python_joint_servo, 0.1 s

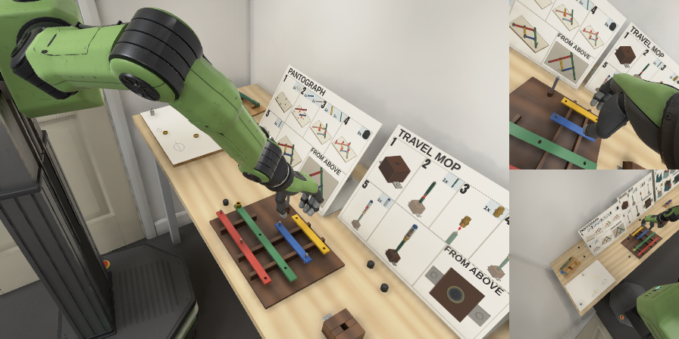R joints -51 124 106 -10 117, 490 -380 146, -1 0 -100, 99 15 -2, 40, tips 15 20 125, 21 75 126, 4 75 126, -12 75 122. Torso joints 717. Base. Camera 196 -900 755, 27 72 -64, 94 -35 0
arm.servo_j([-0.886, 2.167, 1.851, -0.173, 2.043])
arm.gripper.move(0.040)
arm.move_thumb(0.015, 0.020, 0.125)
arm.move_index(0.021, 0.075, 0.126)
arm.move_middle(0.004, 0.075, 0.126)
arm.move_ring(-0.012, 0.075, 0.122)
torso.move(0.717)
base.move(0.000, 0.000, 0.000)

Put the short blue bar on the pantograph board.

arm.servo_j([-0.872, 2.154, 1.853, -0.167, 2.032])
arm.move_thumb(0.015, 0.019, 0.125)
arm.move_index(0.021, 0.074, 0.126)
arm.move_middle(0.004, 0.074, 0.126)
torso.move(0.690)
